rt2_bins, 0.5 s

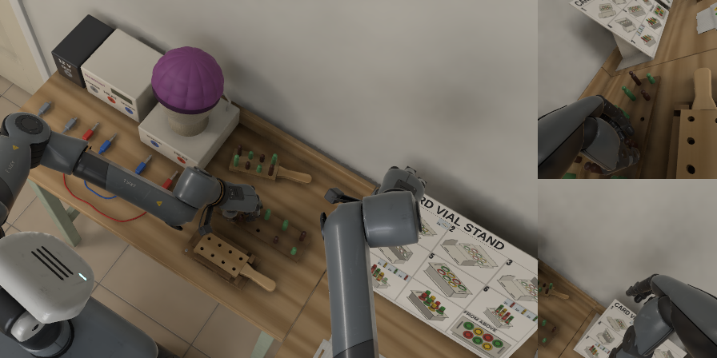R 520 -312 467, 0 0 -100, 100 0 0, 96, tips 17 -13 122, 29 106 123, 6 107 125, -18 107 121. L 518 -53 37, 0 0 -100, -71 70 0, 19, tips 17 -30 124, 25 -65 125, 6 -65 125, -13 -41 67. Camera 34 -280 1439, 39 14 -91, 53 -85 9

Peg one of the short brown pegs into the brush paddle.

0 128 128 128 128 128 128 0 128 128 128 128 128 128 128 128 128 128 128 128 128 128 124 128 128 128 220 128 124 128 128 131 128 128 131 128 128 128 128
